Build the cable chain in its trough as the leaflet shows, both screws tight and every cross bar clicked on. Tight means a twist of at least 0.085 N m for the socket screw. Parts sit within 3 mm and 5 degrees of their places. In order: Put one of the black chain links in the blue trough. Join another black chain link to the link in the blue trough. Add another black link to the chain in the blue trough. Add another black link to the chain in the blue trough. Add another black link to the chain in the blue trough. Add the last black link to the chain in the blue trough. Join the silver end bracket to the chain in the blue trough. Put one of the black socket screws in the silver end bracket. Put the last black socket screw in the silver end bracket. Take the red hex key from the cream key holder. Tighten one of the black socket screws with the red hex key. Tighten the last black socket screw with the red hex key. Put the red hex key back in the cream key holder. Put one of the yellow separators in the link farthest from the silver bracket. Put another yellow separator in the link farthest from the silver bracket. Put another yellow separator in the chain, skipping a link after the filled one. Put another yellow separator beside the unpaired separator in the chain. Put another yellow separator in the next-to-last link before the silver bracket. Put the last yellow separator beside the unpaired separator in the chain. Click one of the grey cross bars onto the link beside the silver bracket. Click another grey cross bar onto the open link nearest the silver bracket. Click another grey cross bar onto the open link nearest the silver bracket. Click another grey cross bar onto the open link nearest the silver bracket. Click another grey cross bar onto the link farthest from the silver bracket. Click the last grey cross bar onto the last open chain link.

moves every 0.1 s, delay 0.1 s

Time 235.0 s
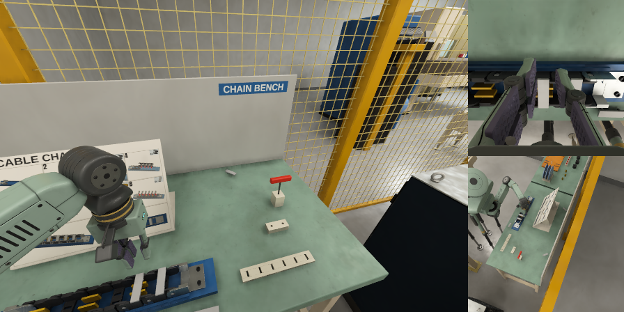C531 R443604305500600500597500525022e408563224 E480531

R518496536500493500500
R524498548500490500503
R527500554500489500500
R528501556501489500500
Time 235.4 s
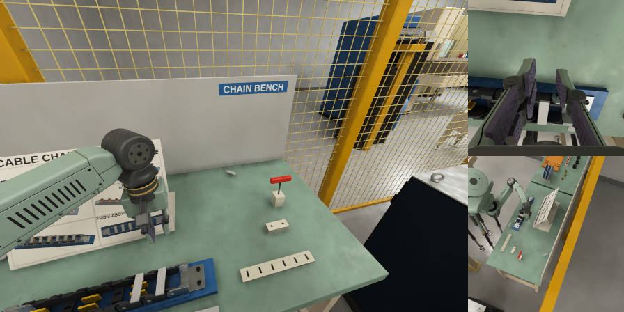C531 R451603322500600499593500536025e408556241 E480531

R527502554501489500500
R527503554501489500500e514502561
R528505556501489500500e517508561
R528506556501489500500e522505557
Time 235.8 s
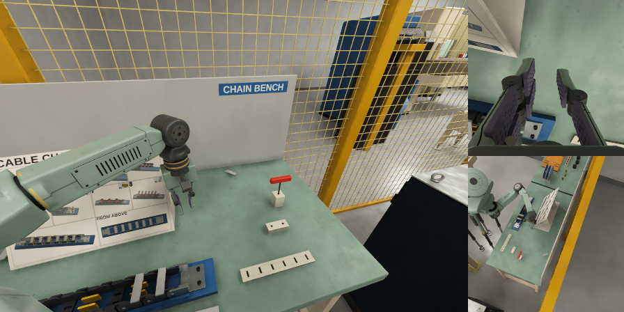C531 R465604349500600499585500553025e416553274 E480531

R527506556501489501503
R527506555502489500500
R527507554502489500500
R527508554501489500500
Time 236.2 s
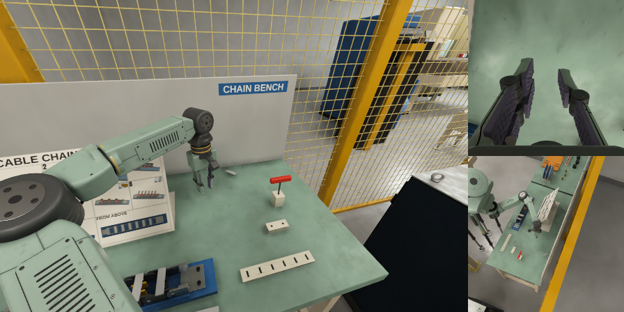C531 R475606370500600499576500564028e425554292 E480531

R528509556501489500500
R526510555502489501500
R526510554502489501500
R525511551501490500500
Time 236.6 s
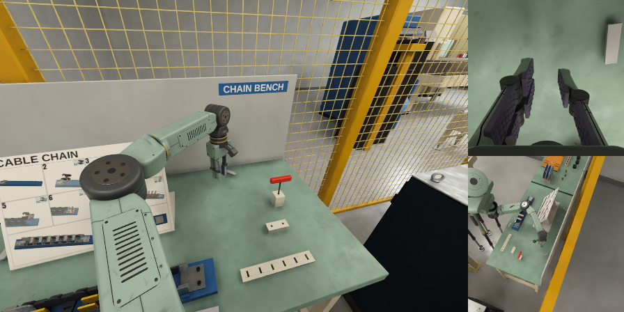C531 R487610394500600499565501576028e443557312 E480531

R521512543501491500500
R516512534502493500500
R509512521502496501500
R504511511
